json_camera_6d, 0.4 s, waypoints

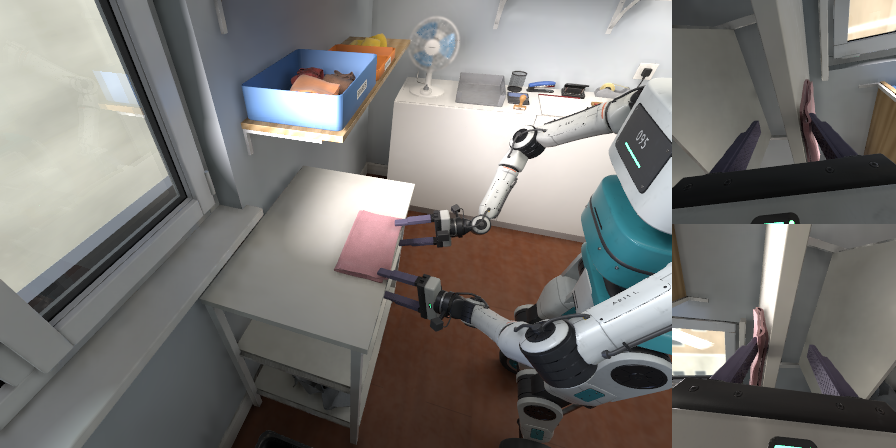R 223 32 1152, -96 10 27, 26 75 61, 84. L 146 179 988, -79 -17 59, -22 -81 -54, 84. Base. Camera 1545, -2 -75 -66
{"right": {"position": [0.223, 0.032, 1.152], "rotation": [0.139, -0.658, 0.740, 0.257, 0.745, 0.615], "gripper": 0.084}, "left": {"position": [0.146, 0.179, 0.988], "rotation": [-0.573, 0.553, -0.605, -0.222, -0.815, -0.535], "gripper": 0.084}, "base": [0.000, 0.000, 0.000]}

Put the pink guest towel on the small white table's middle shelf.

{"right": {"position": [0.228, 0.034, 1.152], "rotation": [0.139, -0.658, 0.740, 0.260, 0.746, 0.614], "gripper": 0.084}, "left": {"position": [0.154, 0.182, 0.987], "rotation": [-0.574, 0.552, -0.605, -0.226, -0.816, -0.532], "gripper": 0.084}, "base": [0.000, 0.000, 0.000]}
